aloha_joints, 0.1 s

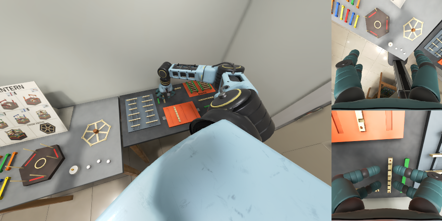R joints 35 66 -51 89 71 -77 -40, 448 -416 833, -1 1 -100, 55 83 0, 21, tips 19 -19 108, 19 19 109, -19 19 109, -19 -19 108. L joints 98 40 -70 76 -90 115 -53, 534 249 1180, 0 0 -100, 0 -100 0, 112, tips 19 66 131, 19 -66 131, -19 -66 131, -19 66 131. Torso joints 743. Base. Head -47 57. Camera 103 -52 1430, 38 -40 -84, -73 -69 0
[1.705, 0.698, -1.224, 1.325, -1.575, 2.014, -0.926, 1.00, 0.019, 0.066, 0.131, 0.019, -0.066, 0.131, -0.019, -0.066, 0.131, -0.019, 0.066, 0.131, 0.604, 1.159, -0.883, 1.545, 1.246, -1.341, -0.693, 0.19, 0.019, -0.019, 0.108, 0.019, 0.019, 0.109, -0.019, 0.019, 0.109, -0.019, -0.019, 0.108, 0.743, 0.000, 0.000, 0.000, -0.814, 0.987]

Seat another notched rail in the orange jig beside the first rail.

[1.705, 0.699, -1.223, 1.328, -1.573, 2.015, -0.924, 1.00, 0.019, 0.066, 0.131, 0.019, -0.066, 0.131, -0.019, -0.066, 0.131, -0.019, 0.066, 0.131, 0.633, 1.049, -0.901, 1.385, 1.188, -1.314, -0.749, 0.19, 0.019, -0.019, 0.108, 0.019, 0.019, 0.109, -0.019, 0.019, 0.109, -0.019, -0.019, 0.108, 0.743, 0.000, 0.000, 0.000, -0.813, 0.987]
